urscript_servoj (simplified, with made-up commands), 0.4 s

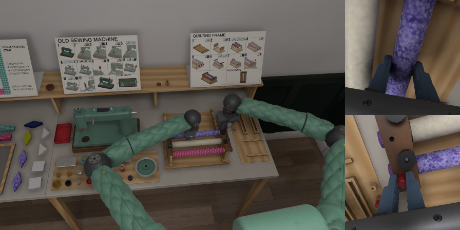R joints 86 38 -92 98 -94 86 -119, 808 -129 142, 0 0 -100, 0 100 0, 13. L joints 76 35 -84 102 -113 86 157, 806 74 97, 21 0 -98, 98 0 21, 33. Torso joints 632. Base. Camera -58 310 1391, 61 -10 -78, -11 -99 4
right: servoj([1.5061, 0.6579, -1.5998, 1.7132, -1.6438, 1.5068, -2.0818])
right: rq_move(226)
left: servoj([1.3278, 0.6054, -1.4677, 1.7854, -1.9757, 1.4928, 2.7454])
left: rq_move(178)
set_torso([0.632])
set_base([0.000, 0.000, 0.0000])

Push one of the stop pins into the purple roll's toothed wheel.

right: servoj([1.5049, 0.6582, -1.6004, 1.7134, -1.6450, 1.5055, -2.0817])
right: rq_move(193)
left: servoj([1.3278, 0.6058, -1.4679, 1.7859, -1.9753, 1.4922, 2.7430])
left: rq_move(185)
